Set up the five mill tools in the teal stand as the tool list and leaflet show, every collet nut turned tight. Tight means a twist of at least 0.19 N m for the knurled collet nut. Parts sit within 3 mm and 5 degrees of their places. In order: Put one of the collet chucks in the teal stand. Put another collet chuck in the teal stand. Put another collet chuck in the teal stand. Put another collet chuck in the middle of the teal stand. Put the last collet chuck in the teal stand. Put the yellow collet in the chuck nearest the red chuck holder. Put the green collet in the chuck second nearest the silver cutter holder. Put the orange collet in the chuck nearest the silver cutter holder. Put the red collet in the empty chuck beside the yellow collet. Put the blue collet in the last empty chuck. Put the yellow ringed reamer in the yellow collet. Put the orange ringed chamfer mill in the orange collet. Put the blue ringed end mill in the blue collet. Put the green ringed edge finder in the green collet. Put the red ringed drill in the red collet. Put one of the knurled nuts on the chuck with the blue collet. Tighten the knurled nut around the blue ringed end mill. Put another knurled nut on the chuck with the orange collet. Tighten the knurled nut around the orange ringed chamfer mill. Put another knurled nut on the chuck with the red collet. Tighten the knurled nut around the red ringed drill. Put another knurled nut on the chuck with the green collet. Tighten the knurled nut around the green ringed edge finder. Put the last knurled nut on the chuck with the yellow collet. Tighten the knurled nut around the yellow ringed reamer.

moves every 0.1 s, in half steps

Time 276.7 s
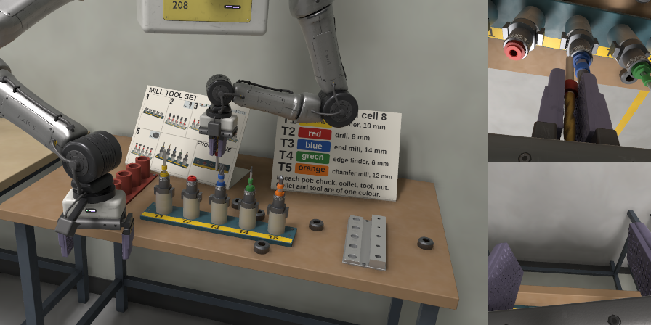C523 R440631446500600500400500498094e375550482 L487634584500600500597500475012e567597593

L388498496e384536489
L424514499
L462530498
L492526498
hold
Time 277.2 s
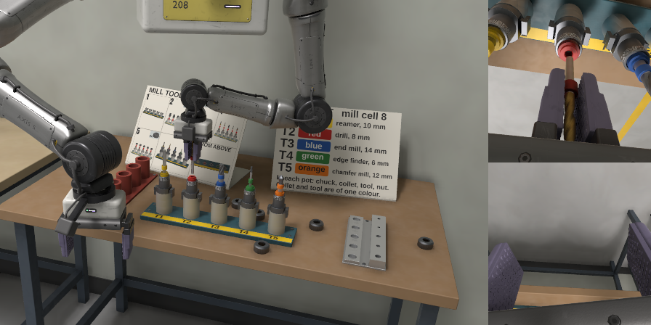C523 R440631446500600500400500498094e375550482 L470638583500600500597500475012e550602591

hold
hold
L498506501
L499512503
L499514503
L501512502
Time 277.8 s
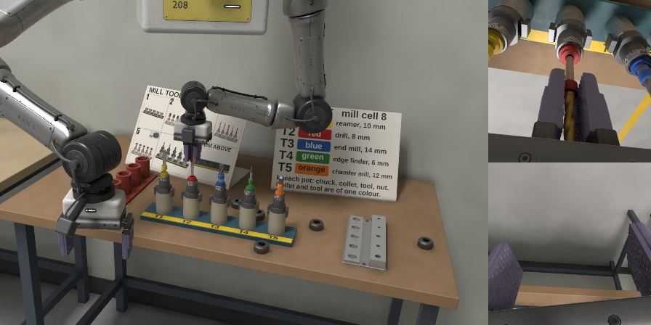C523 R440631446500600500400500498094e375550482 L469640584500600500597500475012e550602592

L500516500
L500520500
L500524500
L500526500
L500528500
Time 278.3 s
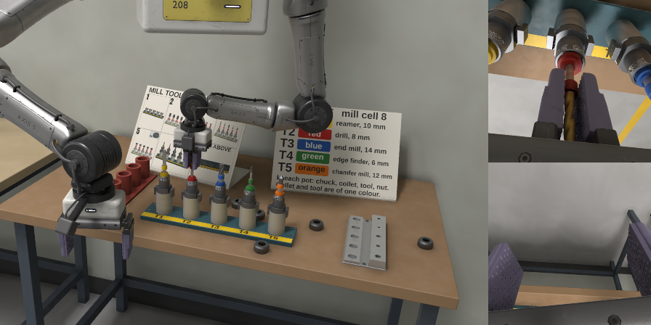C523 R440630446500600500400500498094e375550482 L469646584500600500597500475012e551602592

L500526500
L500516500
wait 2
L500502500500500500514
L500502500500500500511
hold
